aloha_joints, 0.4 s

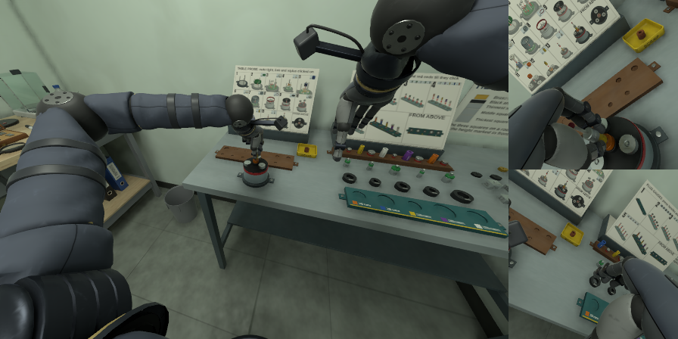R joints 119 18 -80 97 -97 96 -104, 495 7 270, 0 0 -100, 100 5 0, 96, tips 15 -12 123, 21 106 124, 4 106 125, -13 107 122, -28 104 102. L joints 118 51 -111 107 69 -70 70, 588 242 117, 5 2 -100, -99 -16 -5, 5, tips 16 -37 124, 25 -57 125, 6 -57 126, -10 -43 56, -22 -41 51. Torso joints 605. Camera 129 36 448, 71 33 -62, 42 -91 0
[2.058, 0.890, -1.942, 1.874, 1.211, -1.214, 1.214, 0.06, 0.016, -0.037, 0.124, 0.025, -0.057, 0.125, 0.006, -0.057, 0.126, -0.010, -0.043, 0.056, -0.022, -0.041, 0.051, 2.075, 0.317, -1.403, 1.698, -1.686, 1.684, -1.818, 1.00, 0.015, -0.012, 0.123, 0.021, 0.106, 0.124, 0.004, 0.106, 0.125, -0.013, 0.107, 0.122, -0.028, 0.104, 0.102, 0.605]

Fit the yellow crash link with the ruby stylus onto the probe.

[2.059, 0.890, -1.942, 1.876, 1.211, -1.216, 1.215, 0.20, 0.016, -0.027, 0.124, 0.025, -0.066, 0.125, 0.006, -0.066, 0.125, -0.010, -0.042, 0.058, -0.021, -0.041, 0.051, 2.074, 0.318, -1.403, 1.700, -1.686, 1.683, -1.817, 1.00, 0.015, -0.012, 0.123, 0.021, 0.106, 0.124, 0.004, 0.106, 0.125, -0.013, 0.107, 0.122, -0.028, 0.104, 0.102, 0.605]
